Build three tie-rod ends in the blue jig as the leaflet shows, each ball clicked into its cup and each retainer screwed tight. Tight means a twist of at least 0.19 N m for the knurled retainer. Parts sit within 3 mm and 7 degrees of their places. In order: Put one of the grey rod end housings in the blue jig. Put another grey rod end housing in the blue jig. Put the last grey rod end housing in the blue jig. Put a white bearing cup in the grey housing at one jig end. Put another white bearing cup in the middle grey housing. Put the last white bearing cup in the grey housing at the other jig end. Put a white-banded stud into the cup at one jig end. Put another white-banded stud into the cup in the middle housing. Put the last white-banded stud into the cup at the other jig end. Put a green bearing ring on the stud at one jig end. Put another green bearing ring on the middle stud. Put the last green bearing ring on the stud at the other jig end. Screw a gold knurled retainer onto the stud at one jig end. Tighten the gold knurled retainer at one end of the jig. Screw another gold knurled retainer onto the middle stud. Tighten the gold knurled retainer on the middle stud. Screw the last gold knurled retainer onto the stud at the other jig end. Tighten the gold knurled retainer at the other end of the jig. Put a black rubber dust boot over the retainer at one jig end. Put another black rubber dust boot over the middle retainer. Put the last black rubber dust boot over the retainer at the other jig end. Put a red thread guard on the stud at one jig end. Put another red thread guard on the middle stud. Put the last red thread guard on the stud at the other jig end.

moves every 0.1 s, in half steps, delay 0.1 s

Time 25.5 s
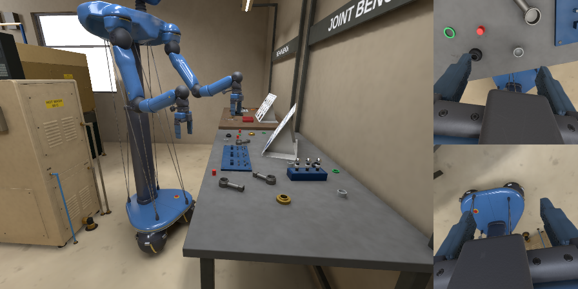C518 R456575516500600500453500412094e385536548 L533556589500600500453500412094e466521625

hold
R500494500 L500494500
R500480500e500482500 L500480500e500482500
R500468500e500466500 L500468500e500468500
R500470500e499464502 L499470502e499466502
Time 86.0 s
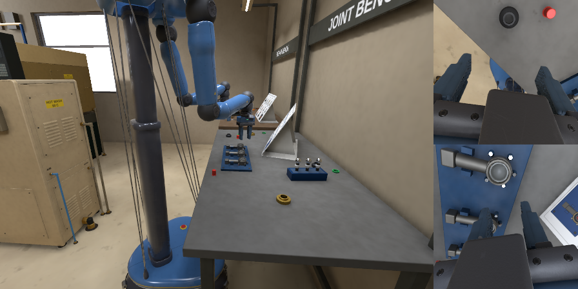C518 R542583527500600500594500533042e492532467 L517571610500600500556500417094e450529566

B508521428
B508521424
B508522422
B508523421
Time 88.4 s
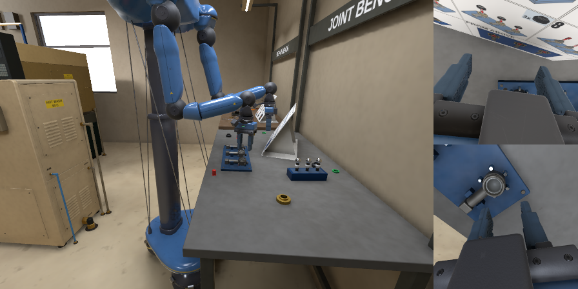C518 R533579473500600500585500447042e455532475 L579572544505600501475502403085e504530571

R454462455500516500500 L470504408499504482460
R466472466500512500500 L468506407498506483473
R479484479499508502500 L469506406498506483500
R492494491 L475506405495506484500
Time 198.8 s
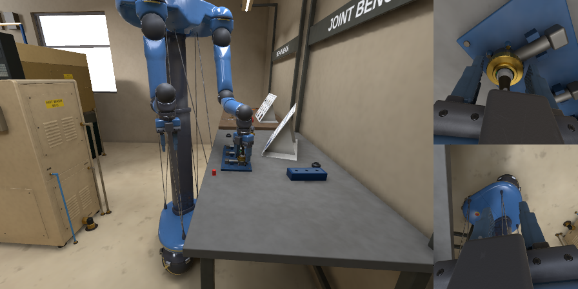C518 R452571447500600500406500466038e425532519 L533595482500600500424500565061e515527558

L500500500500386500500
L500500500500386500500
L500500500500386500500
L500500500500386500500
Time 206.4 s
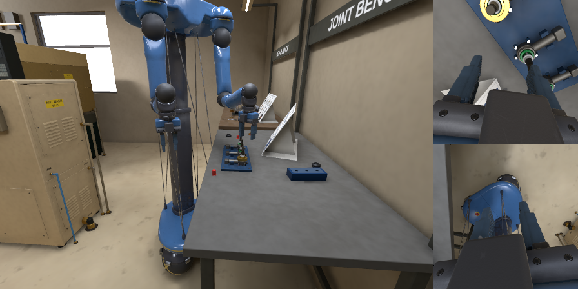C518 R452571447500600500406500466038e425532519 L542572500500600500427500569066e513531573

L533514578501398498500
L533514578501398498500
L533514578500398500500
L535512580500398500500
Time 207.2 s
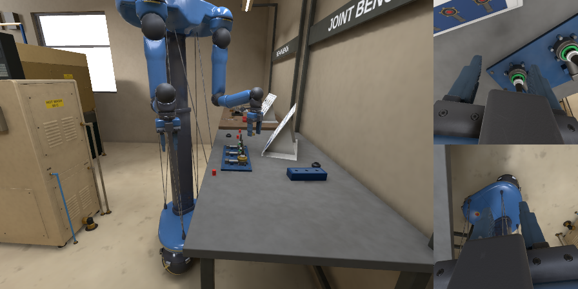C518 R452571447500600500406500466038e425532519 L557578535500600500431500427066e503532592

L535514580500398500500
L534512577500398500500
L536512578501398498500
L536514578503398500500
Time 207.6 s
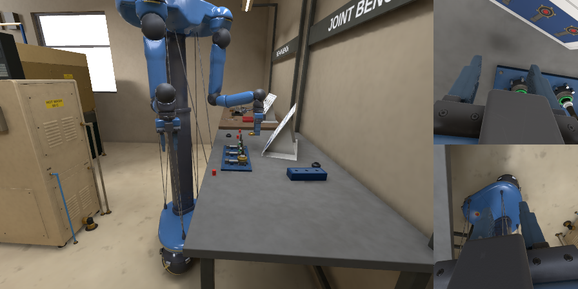C518 R452571447500600500406500466038e425532519 L564581553499600499503499400066e496531594

L536514578503398500500
L536514578501400498500
L535512580501400498500
L532512580503398500500
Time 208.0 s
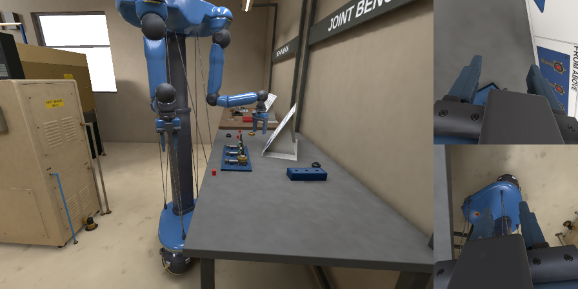C518 R452571447500600500406500466038e425532519 L572584570500600499573500432066e495531590

L526514581503398500500
L519514580501398498500
L509512580501398498500
L498512582500398500500
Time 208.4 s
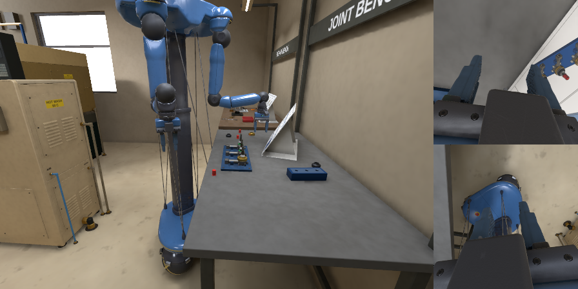C518 R452571447500600500406500466038e425532519 L577587588500600500600500504066e497531587

L491510584502400501500
L485510585503400500500
L481512584503398500500
L481512584502398501500
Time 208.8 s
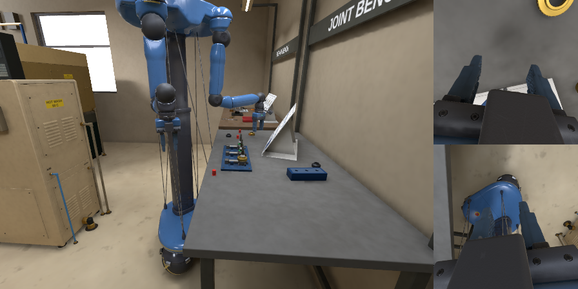C518 R452571447500600500406500466038e425532519 L575590607500600499568500573066e499532584

L482512582502402501500
L483510578503408500500
L486508565503424500500
L491506544500448500500
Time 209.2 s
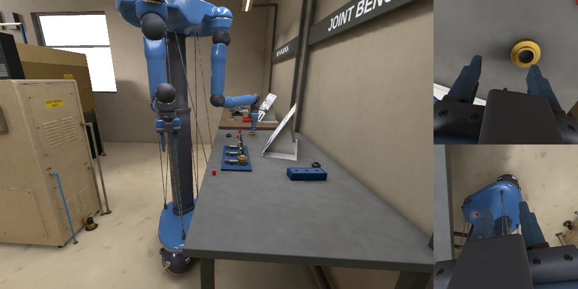C518 R452571447500600500406500466038e425532519 L571593624500600500500500600066e502532584

L496502525500472500500
L498500509502490501500
hold
hold
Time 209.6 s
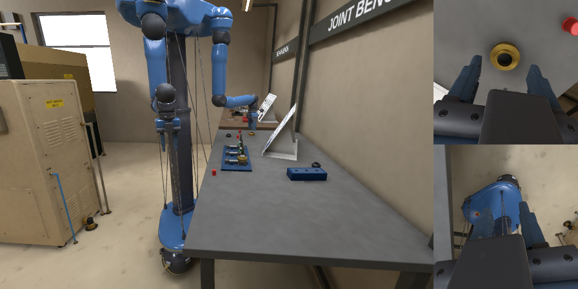C518 R452571447500600500406500466038e425532519 L569594631500600500474500596066e504532585

L501510498
L501522498
L500534500
L502540501
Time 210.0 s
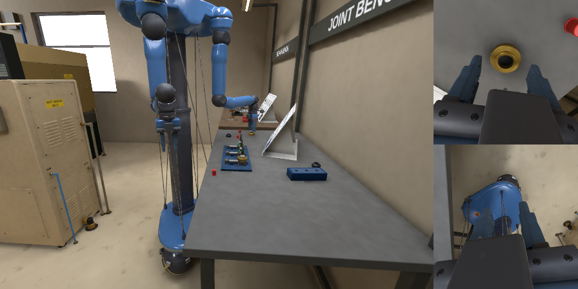C518 R452571447500600500406500466038e425532519 L569596630500600500474500597066e504532585

L503534500
L501522498501500498460
L500512500501500498460
L500506500500500500460
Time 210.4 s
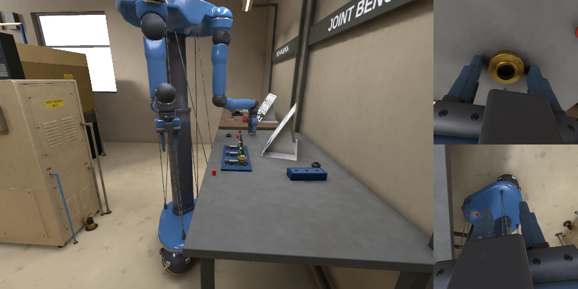C518 R452571447500600500406500466038e425532519 L570603630500600500474500597066e505532585

hold
hold
L500498500500500500460
L500498500500500500490
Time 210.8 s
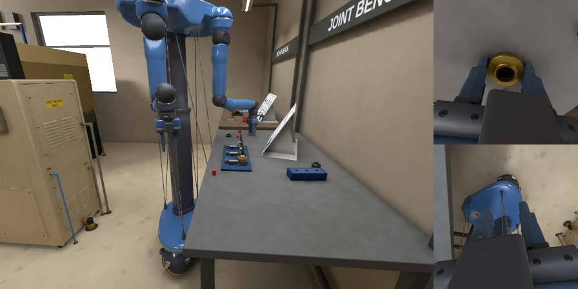C518 R452571447500600500406500466038e425532519 L570604630500600500474500597049e505532585

L498500499500500500490
L498500499500500500490
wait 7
L500498503
hold
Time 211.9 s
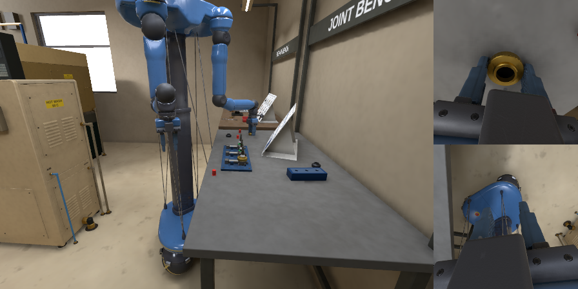C518 R452571447500600500406500466038e425532519 L570604630500600500474500597049e505532585

hold
hold
L498484499
L500466493500502500500
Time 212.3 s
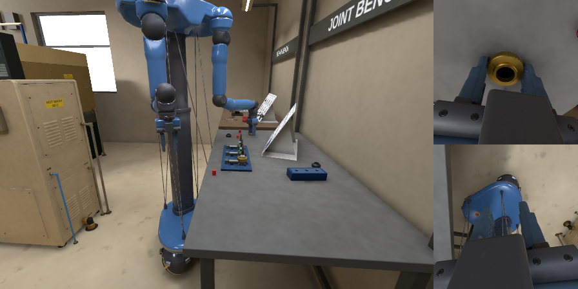C518 R452571447500600500406500466038e425532519 L570604631500600500474500597049e505532585

L507456468500512500500
L513454437500524500500
L518454418500532500500
L520456412498536499500
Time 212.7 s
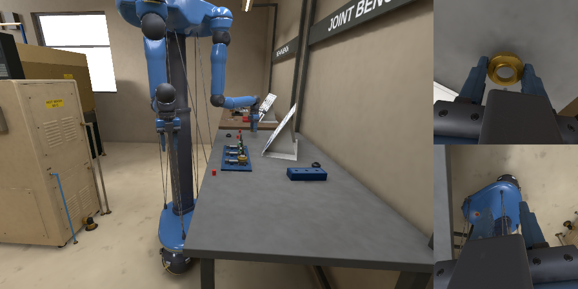C518 R452571447500600500406500466038e425532519 L572594621500600501486499599049e502532584

L520458409497536500500
L518458408499536502500
L514462407499536502500
L508468408497536500500
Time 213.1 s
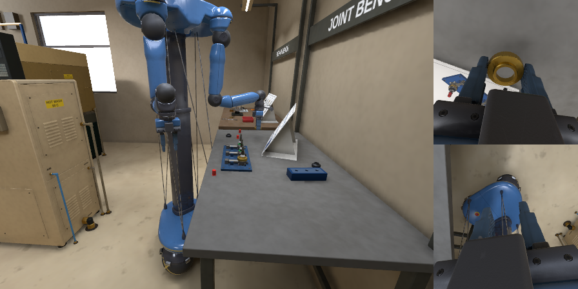C518 R452571447500600500406500466038e425532519 L576585601500600501514499599049e498531585

L499474406497538500500
L488480405497538500500
L476486403498536499500
L469492403498536499500
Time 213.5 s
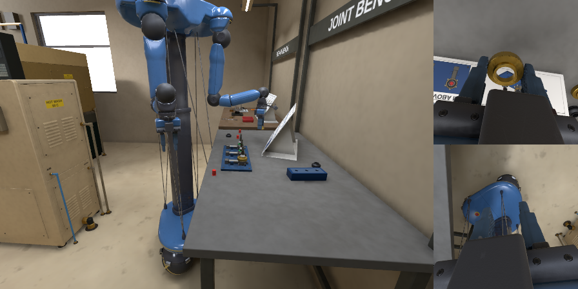C518 R452571447500600500406500466038e425532519 L575579580500600501541499591049e496531588

L466494403499536502500
L463496403499536502500
L460494404497536500500
L458494407497536500500
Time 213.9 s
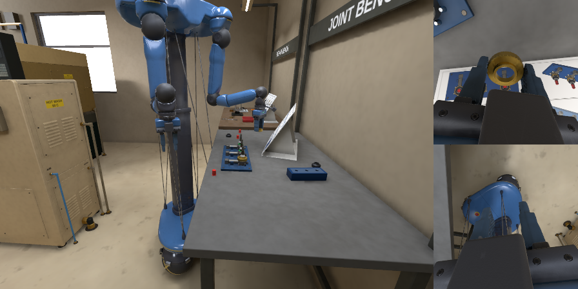C518 R451571447500600500406500466038e425532519 L567578559501600501565499576049e496531592

L454494409499536502500
L450494411499536502500
L447492411499536502500
L444492412499536502500
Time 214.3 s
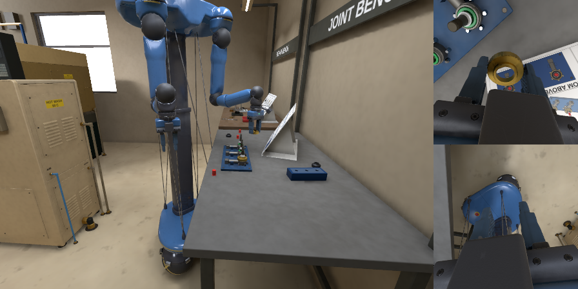C518 R452571447500600500406500466038e425532519 L557577539501600501583499556049e500531594

L444494412499536502500
L442494415499536502500
L441494419499534502500
L442494428499532502500
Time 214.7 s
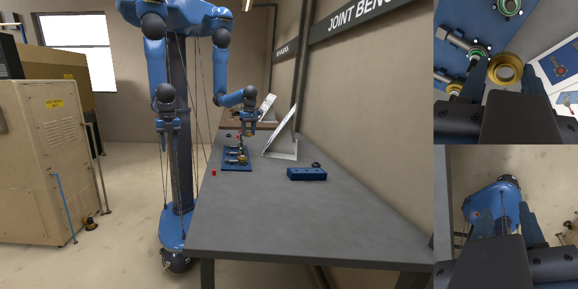C518 R452571447500600500406500466038e425532519 L544575520501600501595499531049e506532590

L455496450499526502500
L470498470499516502500
L487498485499508502500
hold
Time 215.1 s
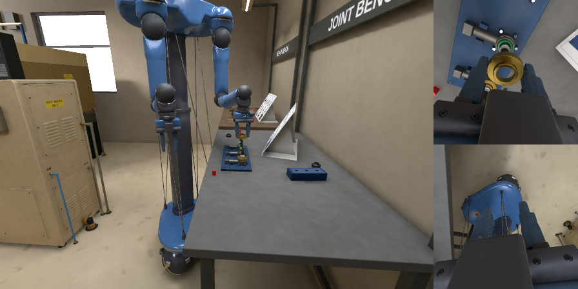C518 R451571447500600500406500466038e425532519 L535575510500600501599500515049e509532584

hold
hold
hold
L499516502
L499534502
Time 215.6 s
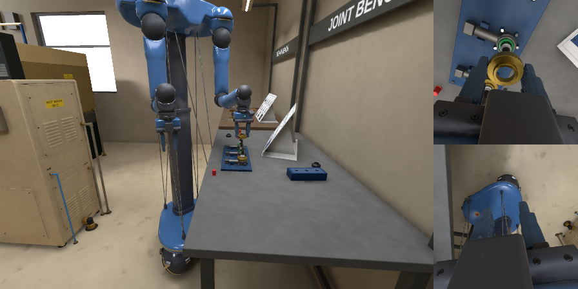C518 R452571447500600500406500466038e425532519 L536574510500600500599500515049e509532583

L499552502
L502564501
L502562501
L500550500
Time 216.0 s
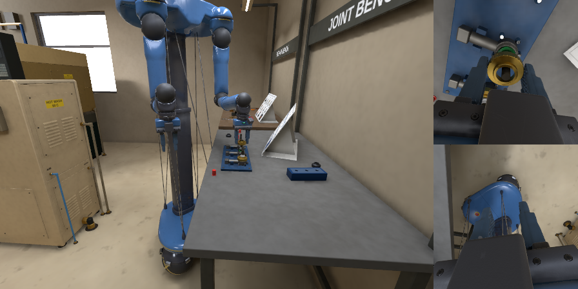C518 R452571447500600500406500466038e425532519 L535586510500600501599500515049e508532585

L500536500
L500524500
L500510500
L499504502
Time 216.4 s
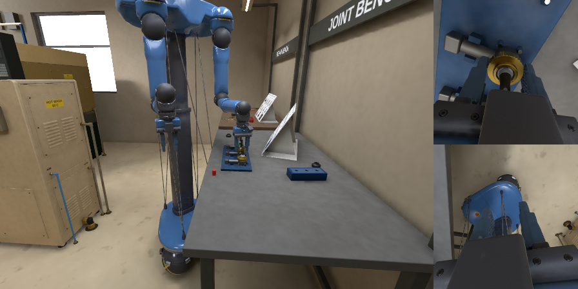C518 R452571447500600500406500466038e425532519 L535594510500600500599500515049e508532585

hold
hold
L499504502500546500500
L499504502500594500500
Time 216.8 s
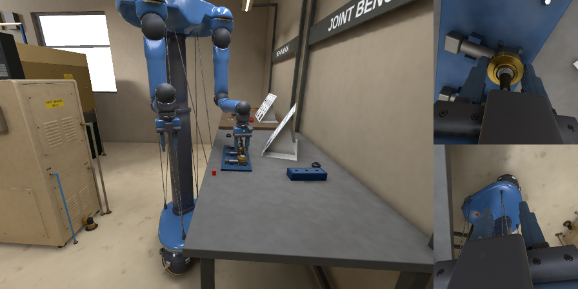C518 R452571447500600500406500466038e425532519 L535594510500600500599500515049e508532585

L499504502500610500500
L499504502500610500500
L499504502500610500500
L499504502500612500500
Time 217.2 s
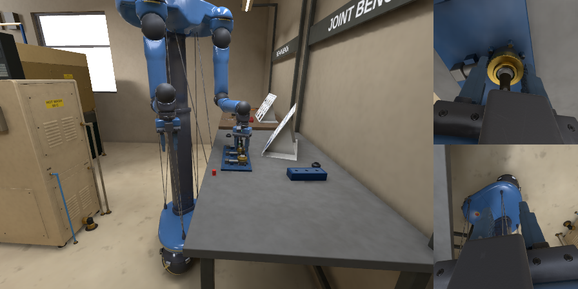C518 R452571447500600500406500466038e425532519 L535594510500600500582500442049e508532585

L499504502500612500500
L499504502500610500500
L499504502500610500500
L499504502500612500500
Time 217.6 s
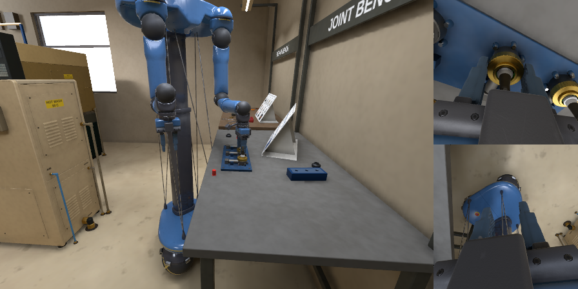C518 R451571447500600500406500466038e425532519 L535594510500600500511500401049e508532585

L499504502500612500500
L499504502500612500500
L499504502500612500500
L499504502500610500500
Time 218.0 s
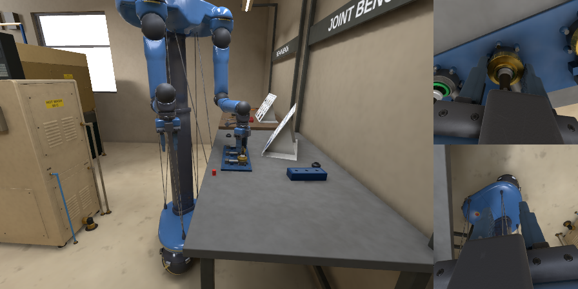C518 R451571447500600500406500466038e425532519 L535594510500600500433500426049e508532585

L499504502500610500500
L499504502500612500500
L499504502500612500500
L499504502501612498500
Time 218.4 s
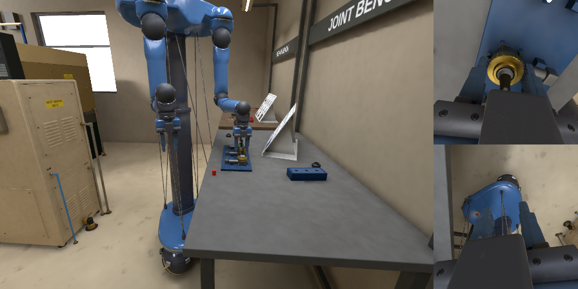C518 R452571447500600500406500466038e425532519 L535594510500600499400500500049e508532586

L499504502501612498500
L499504502500610500500
L499504502500610500500
L499504502500612500500
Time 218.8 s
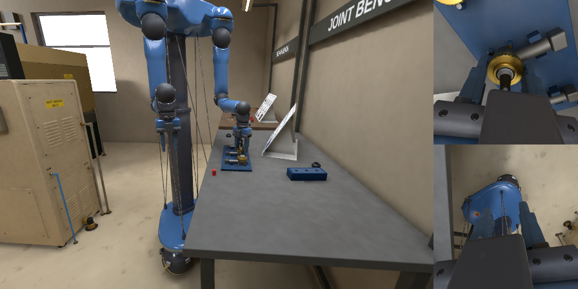C518 R452571447500600500406500466038e425532519 L536594510500600500433500574049e508532585

L499504502500612500500
L499504502500612500500
L499504502500612500500
L499504502500610500500
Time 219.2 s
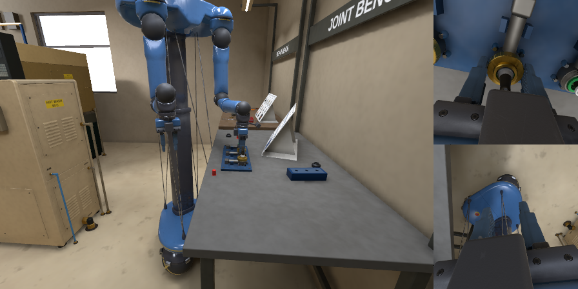C518 R452571447500600500406500466038e425532519 L536595510500600500511500599049e508532585

L499504502500610500500
L499504502500604500500
L499504502500566500500
hold
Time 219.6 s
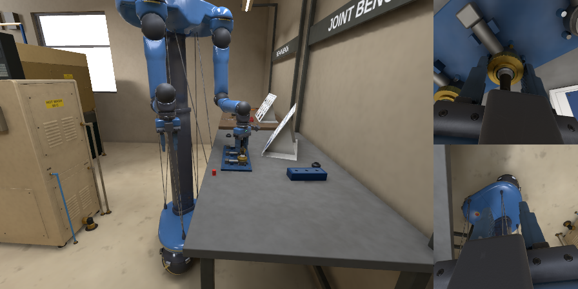C518 R452571447500600500406500466038e425532519 L535595510500600500580500560049e508532585

hold
hold
L499504502500502500515
L499504502500502500512
hold
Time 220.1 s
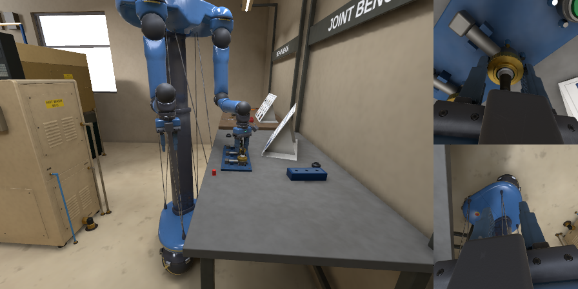C518 R452571447500600500406500466038e425532519 L535595510500600500586500551049e508532585

hold
hold
L500500500
L500500500500474500500
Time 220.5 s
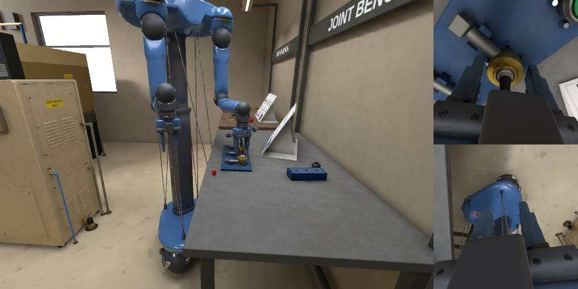C518 R452571447500600500406500466038e425532519 L535595510500600500586500551061e508532586

L500500500500430500500
L500498500500400500500
L500498500502392501500
L500500500502390501500
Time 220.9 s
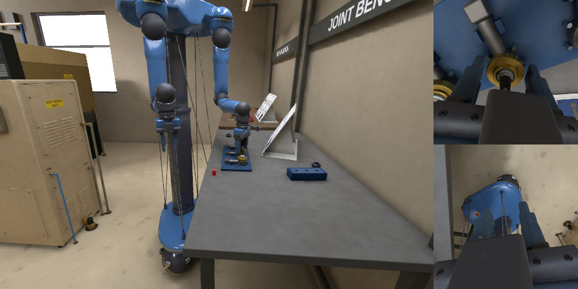C518 R452571447500600500406500466038e425532519 L535595510500600500555500584061e508532586

L500500500500390500500
L500498500500390500500
L500498500500390500500
L500500500501390498500
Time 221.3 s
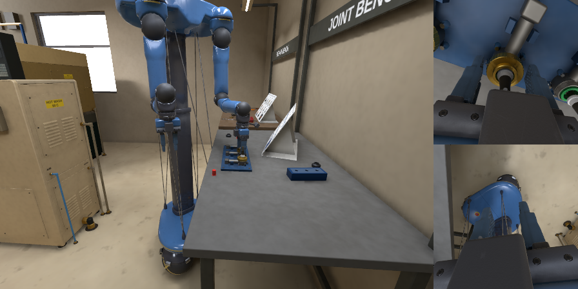C518 R452571447500600500406500466038e425532519 L535595510500600500474500596061e508532585

L500500500500390500500
L500500500500390500500
L500500500500392500500
L500500500500390500500
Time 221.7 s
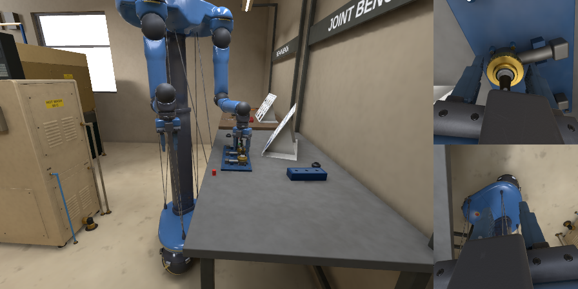C518 R452571447500600500406500466038e425532519 L535595510500600500410500544061e508532585

L500498500500390500500
L499498502500390500500
L500500500500390500500
L500500500500390500500
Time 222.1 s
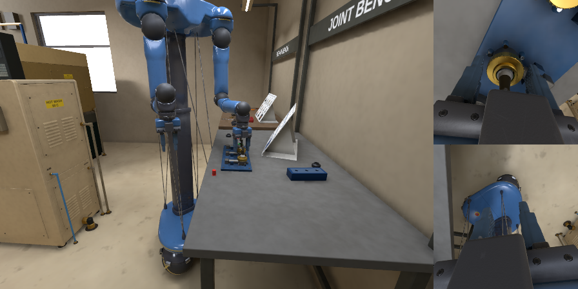C518 R452571447500600500406500466038e425532519 L535595510500600500407500463061e508532585

L500498500500390500500
L500498500500390500500
L500500500500390500500
L500500500500390500500
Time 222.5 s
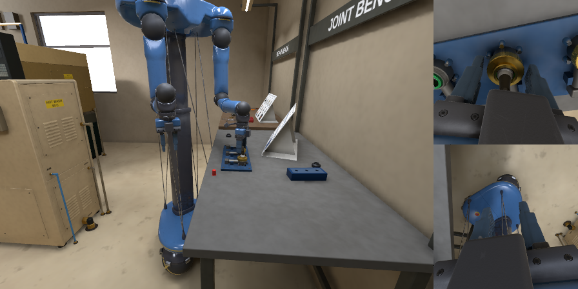C518 R452571447500600500406500466038e425532519 L535595510500600500466501406061e508532585

L500500500500390500500
L500500500500390500500
L500500500498392499500
L500498500498392499500
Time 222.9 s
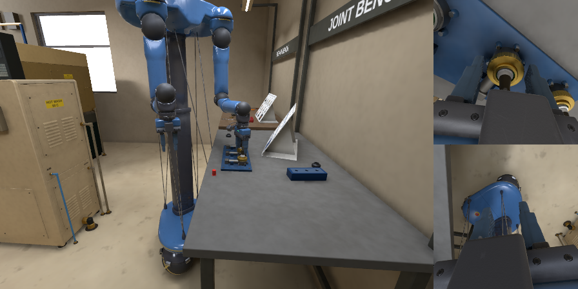C518 R452571447500600500406500466038e425532519 L535595510500600501548501412061e508532585

L499498502500390500500
L499498502500390500500
L500498500500390500500
L500500500500414500460
